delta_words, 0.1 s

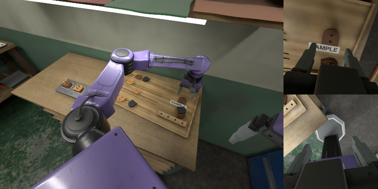R 254 270 51, 0 100 0, 64 0 -77, 94. L 255 517 419, 0 100 -1, 88 0 -48, 65. Base. Head 50 51. Camera 598, 0 78 63, 100 0 0

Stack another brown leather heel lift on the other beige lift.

R right 0 L down 4 tipaway 0 B500500500
